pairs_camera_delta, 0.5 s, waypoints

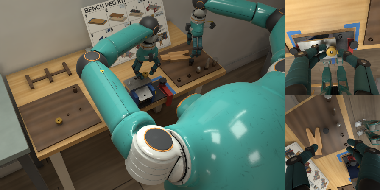R 226 -215 1246, -2 66 75, 17 75 -64, 76, tips 0 -47 146, 12 46 147, -12 46 147. L 15 -91 1148, -3 65 76, 93 -26 26, 31, tips 0 25 146, 12 -24 146, -12 -23 147. Base. Camera 934, 3 -66 -75

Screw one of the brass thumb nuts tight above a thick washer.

R: position x=+0 y=+0 z=+0 grip=-1 thumb thumb_x=+0 thumb_y=+0 thumb_z=+0 index index_x=+0 index_y=+0 index_z=+0 | L: position x=-2 y=-2 z=+1 rotation rx=+1.8 ry=-41.3 rz=-47.6 grip=-1 index index_x=+0 index_y=+0 index_z=+0 middle middle_x=+0 middle_y=+1 middle_z=+0 | base forward=+0 left=+0 turn_left=+0.0
